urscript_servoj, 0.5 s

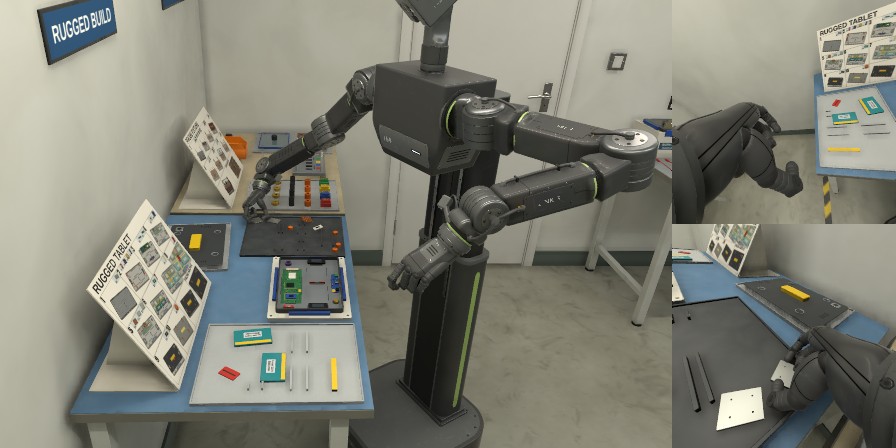R joints -9 49 4 37 122 -64 -71, 288 -536 6, -1 51 -86, 100 3 0, 17, tips 14 18 91, 14 58 92, 5 36 57, -9 34 51, -18 33 46. L joints 76 104 -91 124 86 -36 27, 399 374 307, 0 -31 -95, -100 0 0, 30, tips 13 -10 91, 13 -69 92, 5 -37 62, -8 -33 56, -18 -32 49. Torso joints 870. Base. Camera 993 1017 875, -49 -74 -46, -84 54 3
servoj([-0.1593, 0.8594, 0.0616, 0.6481, 2.1360, -1.1170, -1.2375]) # right
rq_move(202) # right
set_thumb([0.014, 0.018, 0.091]) # right
set_index([0.014, 0.058, 0.092]) # right
set_middle([0.005, 0.036, 0.057]) # right
set_ring([-0.009, 0.034, 0.051]) # right
set_little([-0.018, 0.033, 0.046]) # right
servoj([1.3330, 1.8095, -1.5805, 2.1695, 1.4995, -0.6308, 0.4642]) # left
rq_move(161) # left
set_thumb([0.013, -0.010, 0.091]) # left
set_index([0.013, -0.069, 0.092]) # left
set_middle([0.005, -0.037, 0.062]) # left
set_ring([-0.008, -0.033, 0.056]) # left
set_little([-0.018, -0.032, 0.049]) # left
set_torso([0.870])
set_base([0.000, 0.000, 0.0000])

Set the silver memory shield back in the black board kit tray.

servoj([-0.2363, 0.8814, 0.0913, 0.7495, 2.1517, -1.0887, -1.1861]) # right
rq_move(214) # right
set_thumb([0.014, 0.020, 0.090]) # right
set_index([0.015, 0.053, 0.091]) # right
set_ring([-0.009, 0.035, 0.051]) # right
set_little([-0.017, 0.033, 0.046]) # right
rq_move(160) # left
set_thumb([0.014, -0.010, 0.091]) # left
set_base([0.000, 0.000, -0.0005])
